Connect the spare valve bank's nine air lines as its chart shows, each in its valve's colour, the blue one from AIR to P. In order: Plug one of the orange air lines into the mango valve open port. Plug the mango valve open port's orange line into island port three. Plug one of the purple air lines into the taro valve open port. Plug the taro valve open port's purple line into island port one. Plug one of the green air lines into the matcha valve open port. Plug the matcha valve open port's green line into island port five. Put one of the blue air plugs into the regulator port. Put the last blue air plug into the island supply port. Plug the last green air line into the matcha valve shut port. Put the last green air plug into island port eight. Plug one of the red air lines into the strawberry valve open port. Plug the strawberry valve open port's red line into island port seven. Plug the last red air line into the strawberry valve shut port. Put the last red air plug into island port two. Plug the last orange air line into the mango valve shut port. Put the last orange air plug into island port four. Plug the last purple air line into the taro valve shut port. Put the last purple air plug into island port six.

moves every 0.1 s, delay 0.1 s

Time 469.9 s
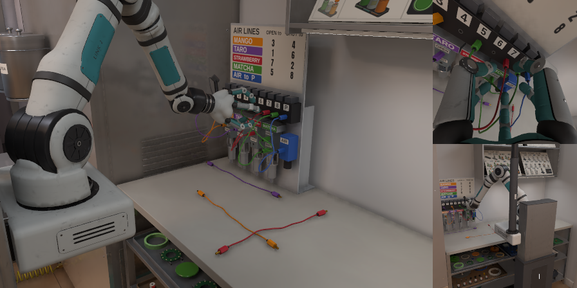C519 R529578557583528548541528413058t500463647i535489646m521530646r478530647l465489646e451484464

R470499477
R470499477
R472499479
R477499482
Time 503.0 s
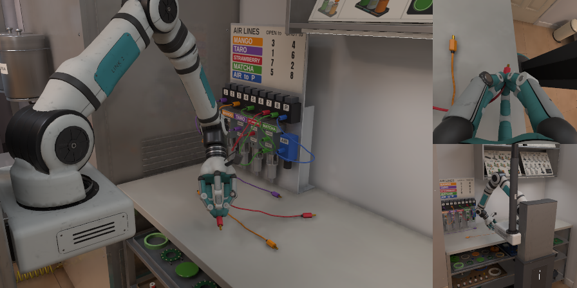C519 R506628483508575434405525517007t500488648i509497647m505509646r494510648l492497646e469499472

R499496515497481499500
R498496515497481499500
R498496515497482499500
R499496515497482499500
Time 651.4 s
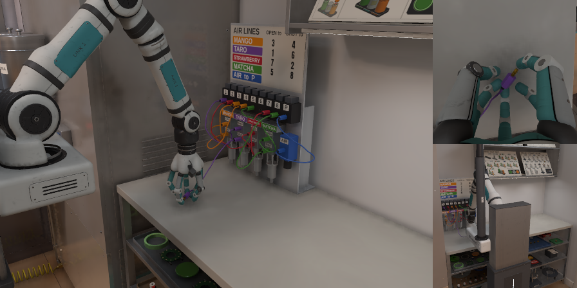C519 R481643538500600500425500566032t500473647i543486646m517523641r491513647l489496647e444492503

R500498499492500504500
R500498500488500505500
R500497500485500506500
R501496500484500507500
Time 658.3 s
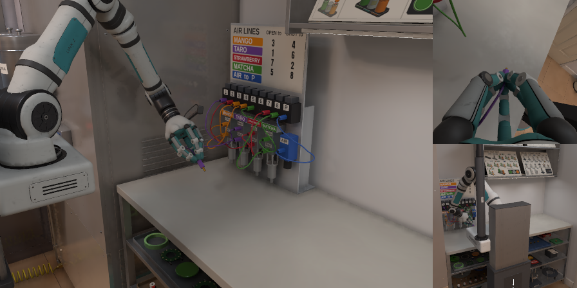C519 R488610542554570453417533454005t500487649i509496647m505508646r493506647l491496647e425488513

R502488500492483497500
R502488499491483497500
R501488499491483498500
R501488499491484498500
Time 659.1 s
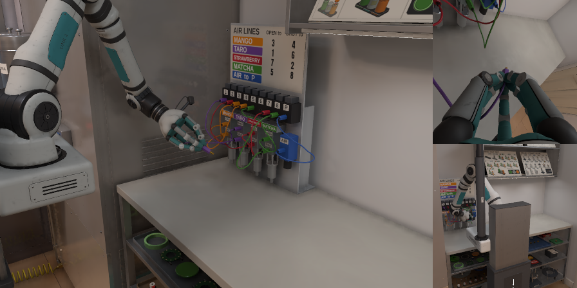C519 R491600543579554470454519413005t500487649i509496647m505508646r493506647l490495647e418483508

R503489500490484497500
R503489499490484496500
R504488499490484496500
R504488500490484497500
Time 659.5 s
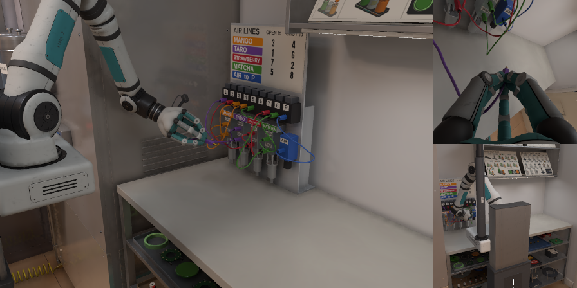C519 R493596544587546483477507403005t500487649i509496647m505508646r493506647l490495647e417480505

R504489500490484496500
R505489500489484496500
R506489501489485496500
R508489502490485495500
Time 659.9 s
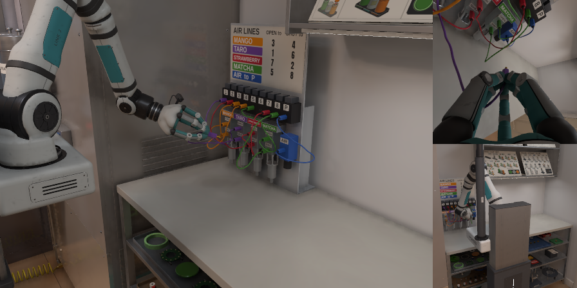C519 R495591545592539497501491400004t500487649i509497647m504507646r494506647l491495647e416478500

R509490503489485494500
R510489503489485494500
R511489504489486494500
R513490505489486494500
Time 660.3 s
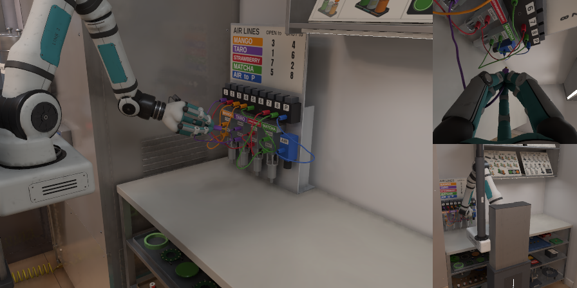C519 R499586548594533512521474406004t500487649i509497647m505507646r493506647l490495647e417476497

R515491507489486493500
R518491508489487492500
R523491513490488492500
R531492519491489491500
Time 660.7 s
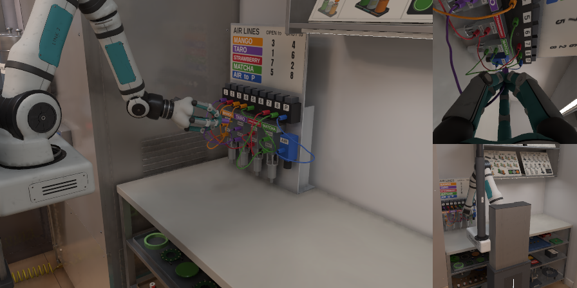C519 R506582552593526526536455418004t500487649i509497647m504507646r494506647l490495647e420476495

R536493522494492492500
R536496523499497494500
R531498521502500496500
R523499516503501497500
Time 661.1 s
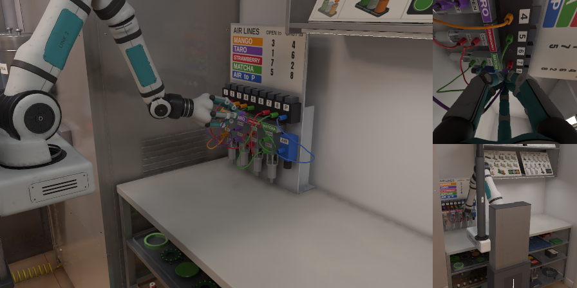C519 R520579562592518535539444427004t500487649i509497647m504507646r494506647l490495647e429481499

R514499510
R506499503
hold
hold
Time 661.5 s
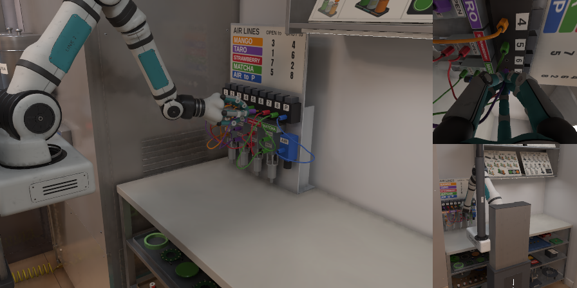C519 R528579567593515534536445425004t500487649i509497647m505507646r493506647l490495647e433485503

hold
hold
hold
hold
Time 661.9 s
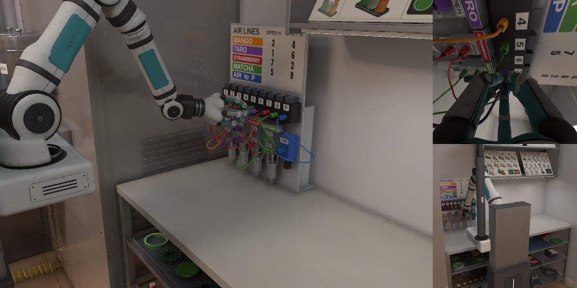C519 R528579567593515534536445425004t500487649i509496647m504507646r494506647l490495647e433485502

hold
R500500500497497497500
R501501501493493493500
R501501500491492492500
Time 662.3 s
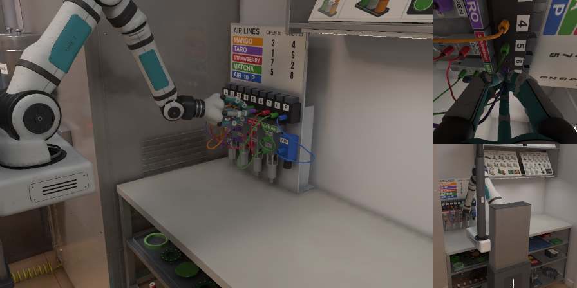C519 R528580568592513537537441428004t500487649i509496647m504507646r494506647l490495647e433485503

R501500500492492493500
R500500500496495496500
R500499499499498498500
hold
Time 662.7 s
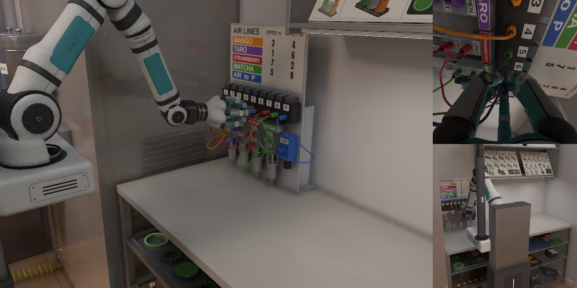C519 R528580568589509544538432437004t500487649i509496647m504507646r494506647l490495647e436487502

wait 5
R500498498
hold
hold
hold
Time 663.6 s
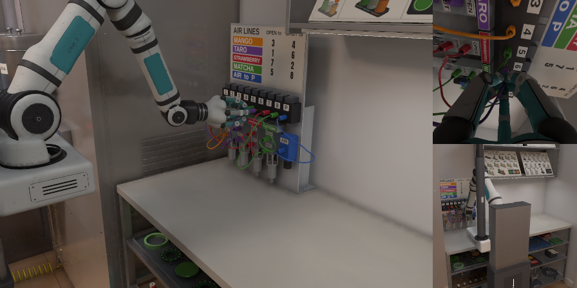C519 R528580568589509544538432438004t500487649i509496647m504507646r494506647l490495647e436487502

hold
R501500502494500496500
R502500505489500493500
R503500503491500495500
R503499500497500498500
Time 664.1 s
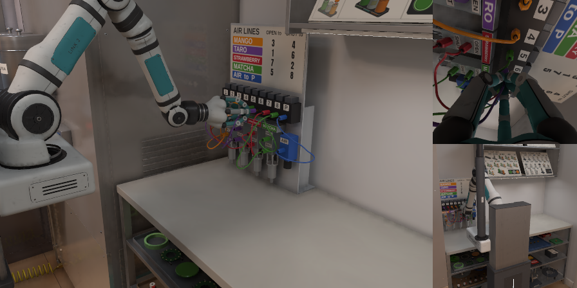C519 R529580570590508543533423445004t500488648i509496647m504507646r494506647l491494647e437488504

R504498498
R504498498
R503499498
R503499499
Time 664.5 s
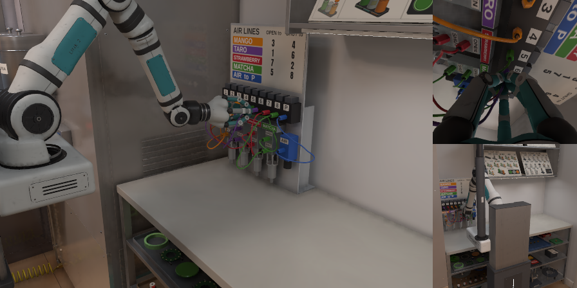C519 R530580570590508543533423446003t500489648i509496647m505507646r493506647l491495647e438488504

R504499501
R504499502
R503499501
Rt500505498i493503495
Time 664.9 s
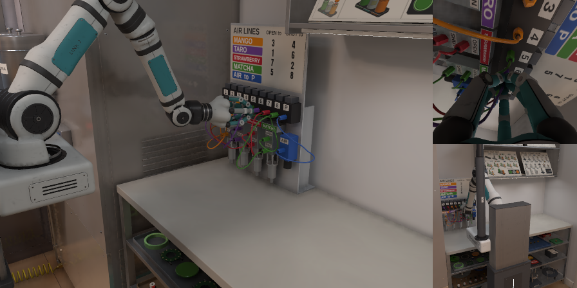C519 R532580571590508543533423446002t500489648i509497647m505506645r494506647l491495647e438489504

Rt500508497i489505492
Rt500509496i487506491
Rt500510495i491504494
Rt500511494i494502497
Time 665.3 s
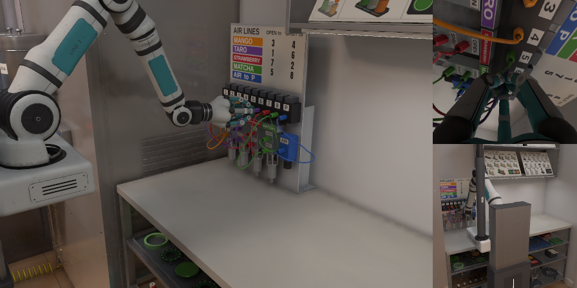C519 R532580571590508543533423446002t500491648i508497646m504508646r493506647l491495647e438489504

Rt500512492i496502498
R502498500t500506495
R504498502t500503498i495501497
R506498504t500502499
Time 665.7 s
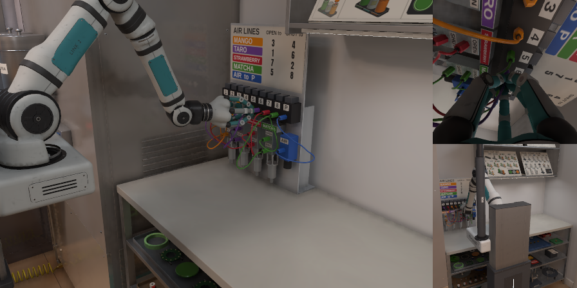C519 R532580571590508543533423446002t500491647i509498647m504508646r494507647l491496647e438489504

R507498504500501500500i493501496
R508498505t500504498i489502494
R510498506t500506497i486503492
R512498507t500507497i485503492l507505496
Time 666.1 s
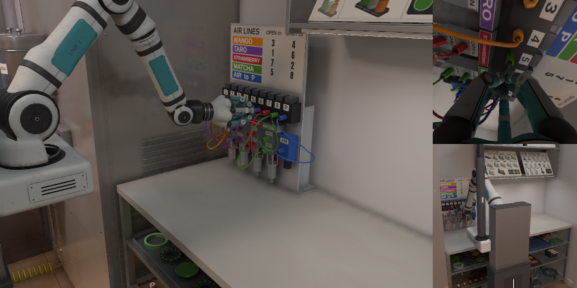C519 R533580572590508542532422446002t500490647i508498646m503507645r493506647l491495647e439490505

R512498507t500504499l512508493
R512499506t500502499i485502491l513510492
hold
Ri496500498l507504496
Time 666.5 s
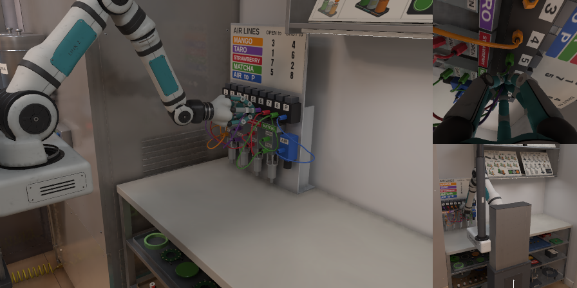C519 R534580573590508542532422446003t500490648i507498645m502508645r492506647l491496647e439491505

Rt500504497i494501496l512507492
Rt500506497i491500495l515508489
R505498503t500504498i488501494l515509489
R502498500t500503499i487501494l515510489
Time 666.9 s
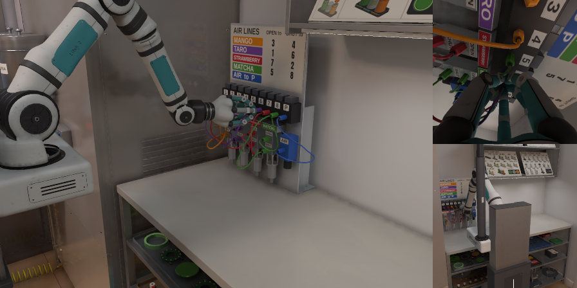C519 R534580572590508542532422446003t500490647i507498645m502508645r492506647l491496647e439490505

R498498497i487500493l514511489
R495498495
R494498495t500502499i497501498l505503497
hold
